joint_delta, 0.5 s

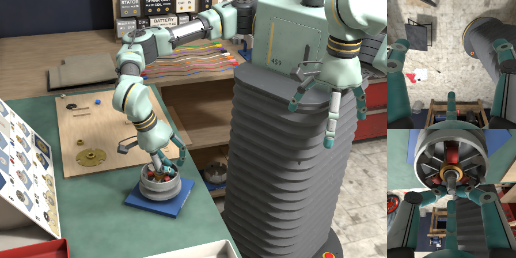R joints 82 23 -86 74 -108 110 -10, 507 -79 882, -34 24 -91, -87 -45 21, 20, tips 0 -18 147, 16 9 146, -16 9 146. L joints 127 53 -99 111 -107 127 -76, 401 273 1133, 0 0 -100, 0 -100 0, 142, tips 0 82 147, 71 -41 147, -71 -41 147. Torso joints 331. Base. Camera 1159 589 1601, -62 -57 -54, -68 73 2

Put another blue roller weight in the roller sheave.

R575502459716344480726508t500496500i504502500m496502500 L500500500500500500500500
